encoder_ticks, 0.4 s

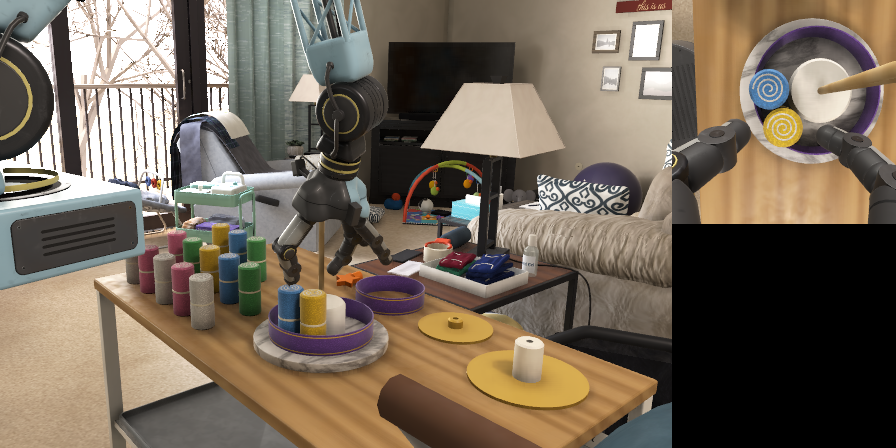R joints 21 30 -6 135 51 29 -60, 488 -109 163, 9 33 -94, 97 -24 1, 57, tips 0 -42 176, 30 123 158, 0 39 178, -30 124 157. Torso joints 553. Camera -226 -736 473, 75 61 -24, 64 -77 1
2292,2387,1985,3581,2624,2383,1366,57,0,-42,176,30,123,158,0,39,178,-30,124,157,553

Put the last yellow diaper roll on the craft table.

2314,2420,2009,3579,2656,2355,1328,58,0,-42,176,30,125,158,0,40,178,-30,124,157,553
